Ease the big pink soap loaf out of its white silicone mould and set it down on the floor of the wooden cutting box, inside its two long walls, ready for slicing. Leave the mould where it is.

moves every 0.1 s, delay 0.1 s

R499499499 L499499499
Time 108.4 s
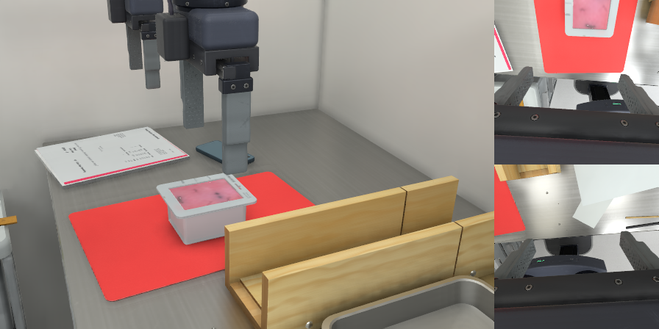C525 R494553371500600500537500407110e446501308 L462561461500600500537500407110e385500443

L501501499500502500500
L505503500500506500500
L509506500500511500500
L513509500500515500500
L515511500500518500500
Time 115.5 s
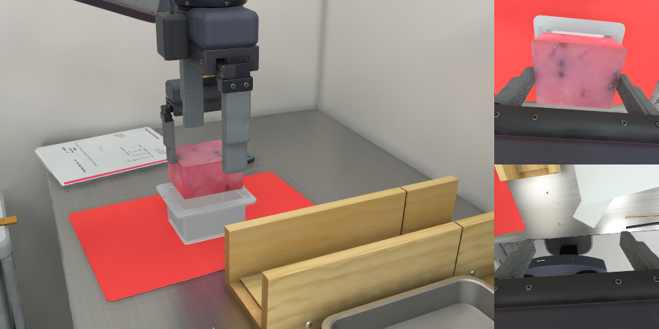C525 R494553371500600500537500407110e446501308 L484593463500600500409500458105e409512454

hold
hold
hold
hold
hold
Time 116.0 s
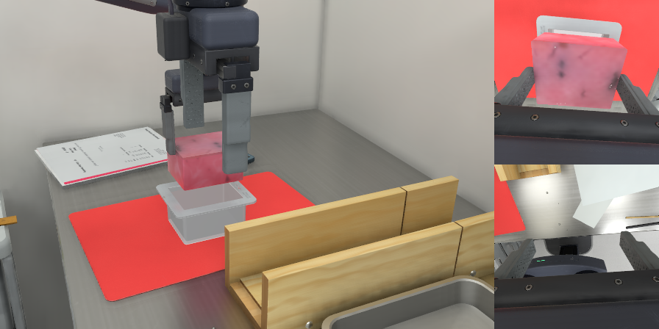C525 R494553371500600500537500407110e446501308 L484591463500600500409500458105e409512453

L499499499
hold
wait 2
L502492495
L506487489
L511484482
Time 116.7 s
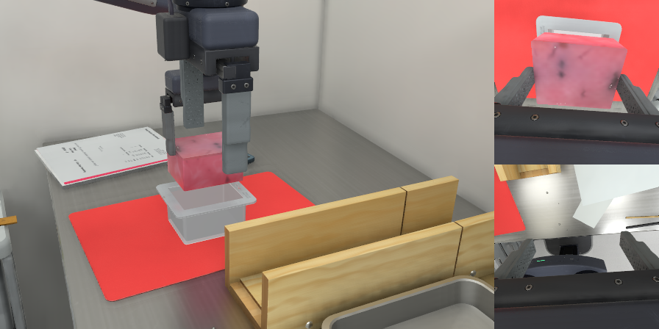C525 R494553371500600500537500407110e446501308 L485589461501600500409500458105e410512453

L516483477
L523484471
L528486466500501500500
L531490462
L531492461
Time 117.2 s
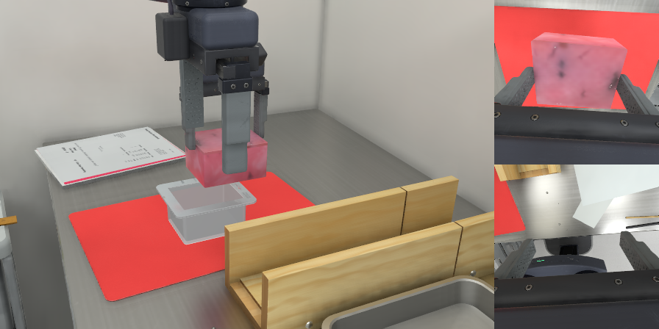C525 R494553371500600500537500407110e446501308 L497582447500600500409500459105e421515446

L529495462
L530497461
L531500461
L530501463
L525502467
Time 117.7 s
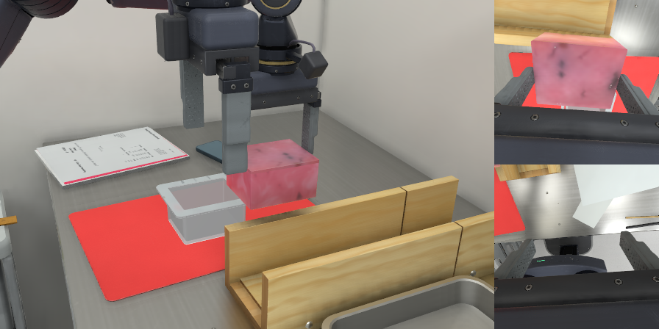C525 R494553371500600500537500407110e446501308 L514582426500600500409500459105e438524434

L521504471
L515505479
L510505486
L504502494
L500500498
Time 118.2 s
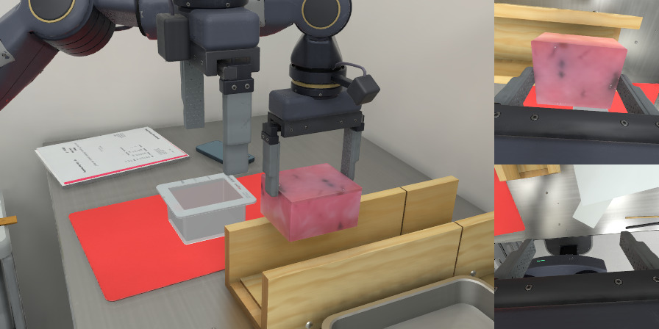C525 R494553371500600500537500407110e446501308 L524585414500600500409500459105e446531425

hold
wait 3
L498497501
hold
L498497501
hold
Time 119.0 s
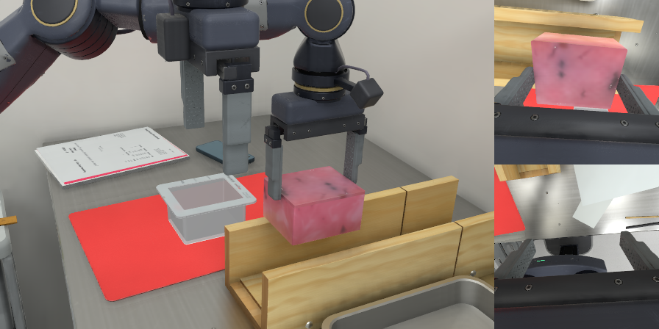C525 R494553371500600500537500407110e446501308 L524585414500600500409500459105e446531425

hold
L498501500
L497505500
L497510501
L498513501
L498518500
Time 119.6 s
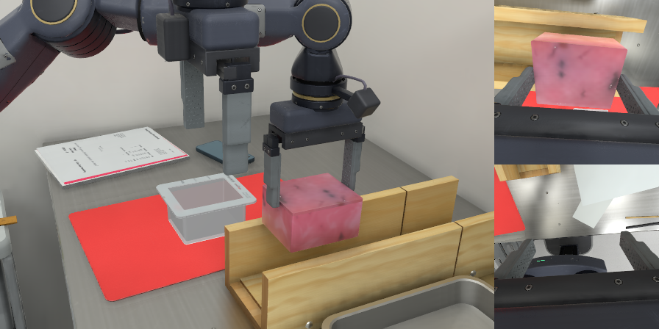C525 R494553371500600500537500407110e446501308 L524590414500600500409500459105e446531427

L498521500
L499525501
L499527501
L499525500
L498520499
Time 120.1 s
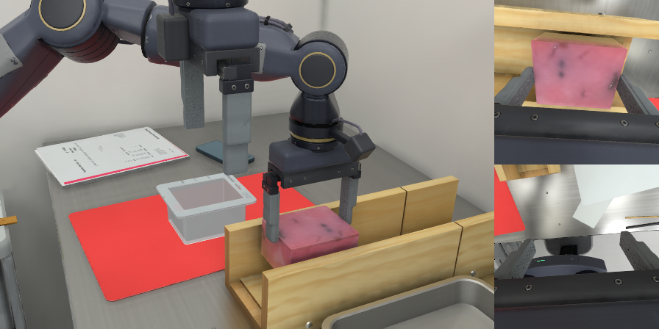C525 R494553371500600500537500407110e446501308 L524605414500600500409500459105e447534429

L498514499
L498509500
L499507501
L499505501
L499502500
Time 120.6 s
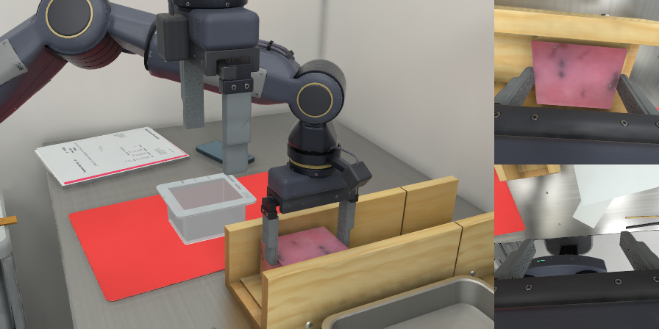C525 R494553371500600500537500407110e446501308 L524611414501600500409501459105e448535430

hold
hold
L499498500500500500500
hold
hold
hold
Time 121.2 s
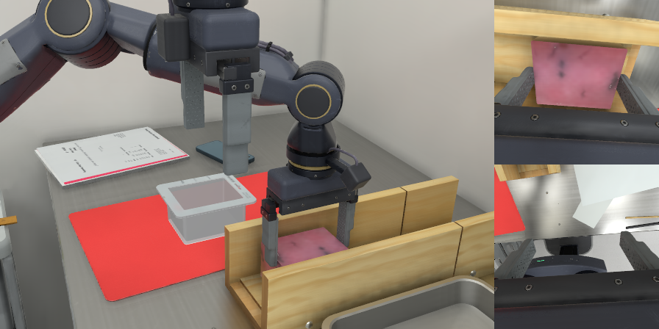C525 R494553371500600500537500407110e446501308 L524611414501600500409501459105e448535430

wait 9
L499499500500500500514
hold
hold
hold
L498497500
L497492500
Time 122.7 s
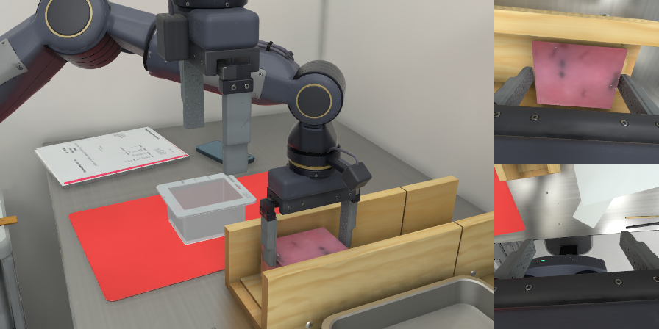C525 R494553371500600500537500407110e446501308 L524610414501600500409501459110e448535429

L497482500
L498470501
L499459501
L499454500
L499453499
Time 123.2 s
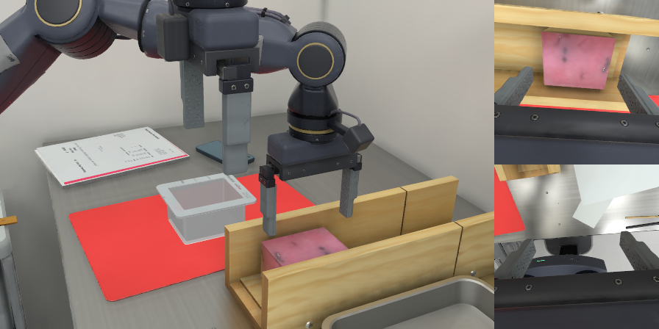C525 R494553371500600500537500407110e446501308 L524593415501600500409501459110e446531428

L499462500500500501500
L499473501
L499488501
L498497500
hold
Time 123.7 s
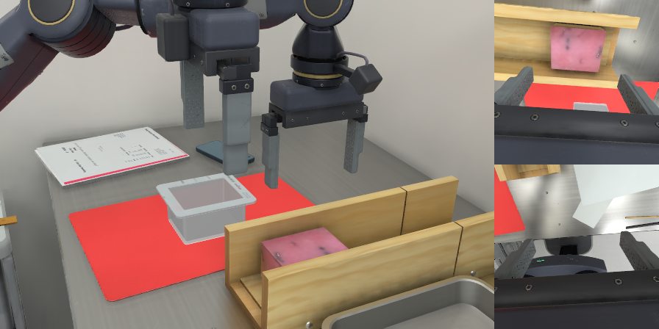C525 R494553371500600500537500407110e446501308 L524582415500600500409500459110e446530425

hold
hold
hold
hold
hold
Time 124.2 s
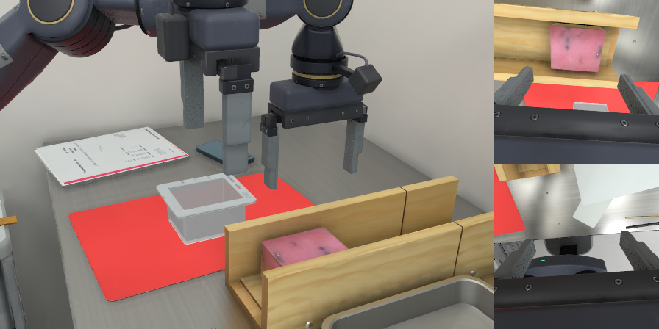C525 R494553371500600500537500407110e446501308 L523582415500600500409500459110e446530425

L499499500
hold
hold
hold
hold
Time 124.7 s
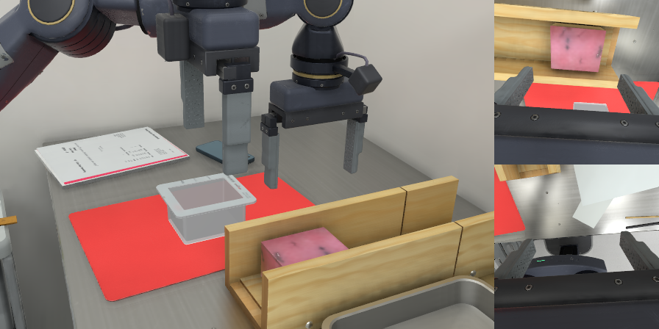C525 R494553371500600500537500407110e446501308 L524582415500600500409500459110e446530425

done
